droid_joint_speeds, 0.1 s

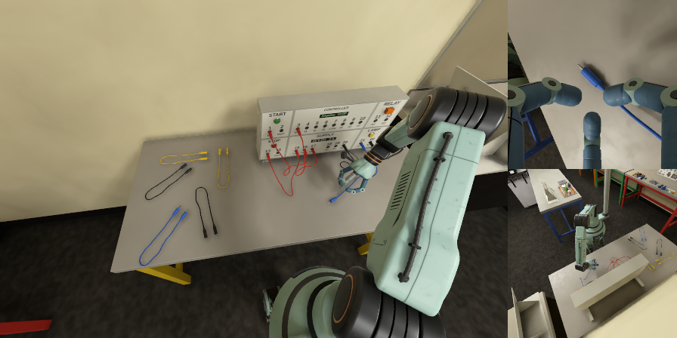R joints 38 57 84 18 70 14, 383 -228 62, -24 53 -82, 35 -74 -58, 24, tips 0 -20 132, 17 10 133, -17 10 132. Torso joints 320. Base. Head -9 54. Camera 40 199 762, 58 -9 -81, -15 -99 0

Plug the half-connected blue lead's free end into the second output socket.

[-0.03, 0.04, 0.29, 0.09, -0.33, -0.07, 0.83, 0.000, 0.000, 0.000, 0.000, 0.000, 0.000, 0.000, 0.000, 0.000, 0.000, 0.000, 0.000, 0.00, 0.00, 0.00]
